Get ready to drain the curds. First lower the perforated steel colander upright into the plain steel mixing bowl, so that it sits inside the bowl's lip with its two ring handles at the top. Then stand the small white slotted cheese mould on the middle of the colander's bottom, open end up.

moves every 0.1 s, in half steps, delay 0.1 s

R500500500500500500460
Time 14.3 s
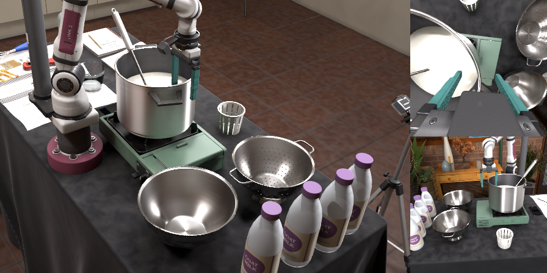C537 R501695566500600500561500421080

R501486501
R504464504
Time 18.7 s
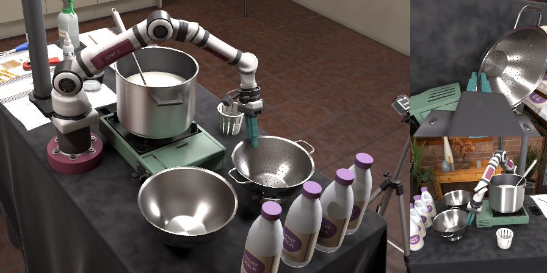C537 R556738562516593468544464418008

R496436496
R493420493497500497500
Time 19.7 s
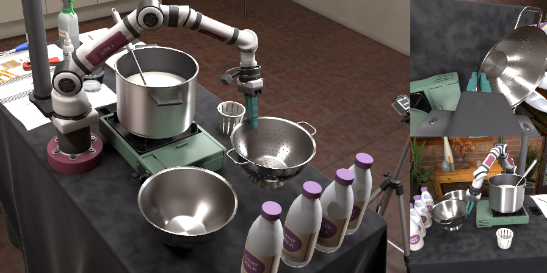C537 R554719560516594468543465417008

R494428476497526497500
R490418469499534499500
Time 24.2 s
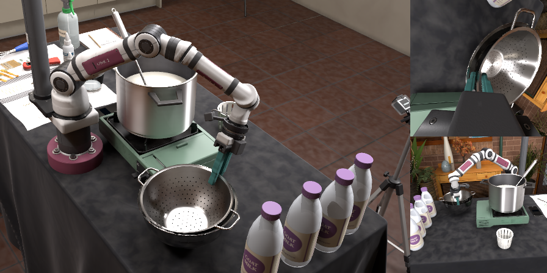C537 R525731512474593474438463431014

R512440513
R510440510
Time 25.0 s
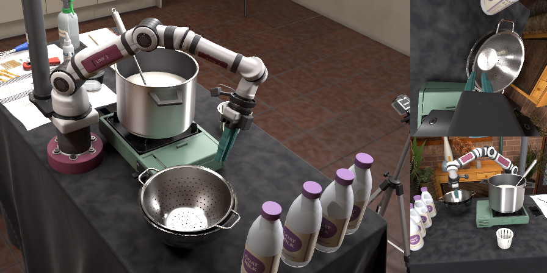C537 R527714514474593474438463431014

hold
R500500500
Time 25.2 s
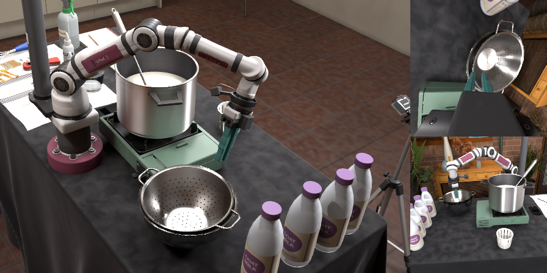C537 R527714514474593474438463431014

hold
R501502504500500500526
R505504523501498499500
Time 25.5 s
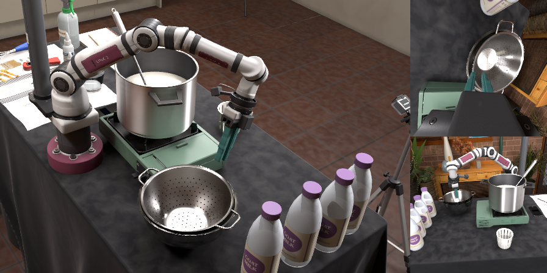C537 R527714514474593474438463431014

R511508544504498496500
R516514570507498493500
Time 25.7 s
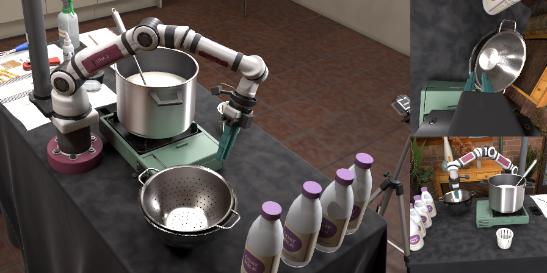C537 R528715517475593474438464430022

R522518591510498493500
R523520604512498492500
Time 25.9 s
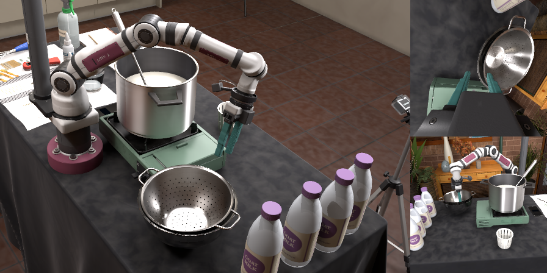C537 R530716525478595476438467429040

R524522608513498491500
R524522611513498491500
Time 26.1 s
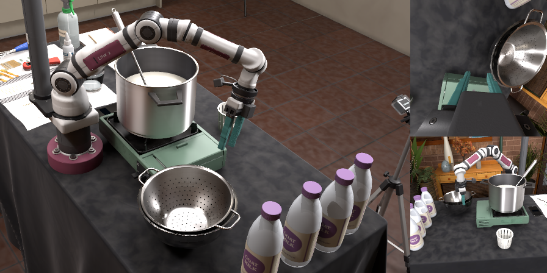C537 R533718536481596479437472428040

R524522611515498489500
R522522611515498489500
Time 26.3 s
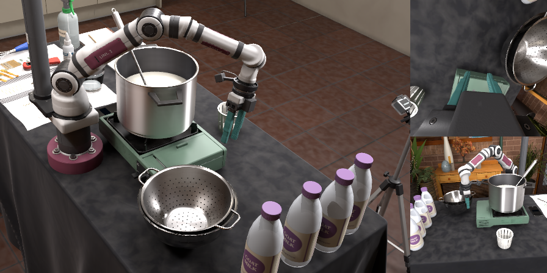C537 R536721548484597483437477426040

R520522613516498488500
R516524614516496488500
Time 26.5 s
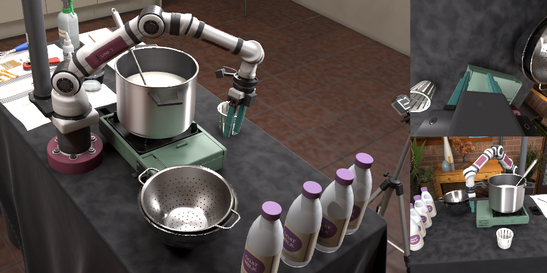C537 R538723559488598487437483425040

R512524612515496486500
R506524612516498488500
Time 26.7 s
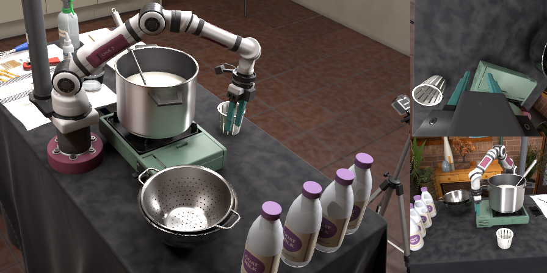C537 R540726571492599492437489423040

R500524612516498488500
R492526612516496488500
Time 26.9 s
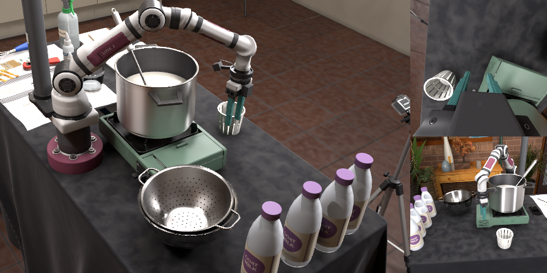C537 R540728582496600497437495422040

R482526607515496489500
R478524591513498491500
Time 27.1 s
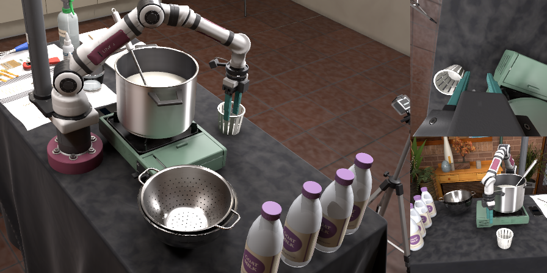C537 R539731594501600501439501421040

R479520571512498492500
R486514549
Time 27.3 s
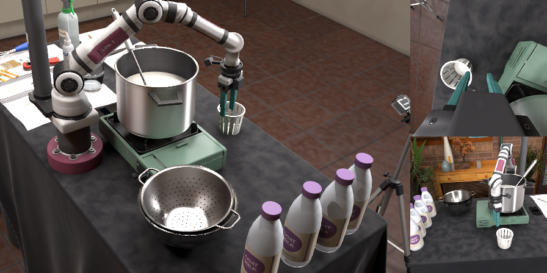C537 R537733603504600505439506421040

R490508531
R495504515503500497500
